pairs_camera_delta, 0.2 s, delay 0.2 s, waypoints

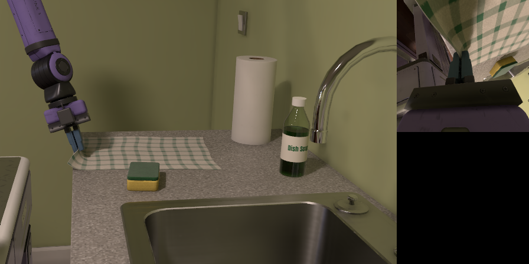R -288 35 1247, 31 95 7, 94 -32 12, 2. Camera 1334, 5 -96 -28

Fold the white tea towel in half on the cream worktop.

position x=+17 y=-4 z=+0 rotation rx=-1.4 ry=-0.6 rz=+7.5 grip=-2
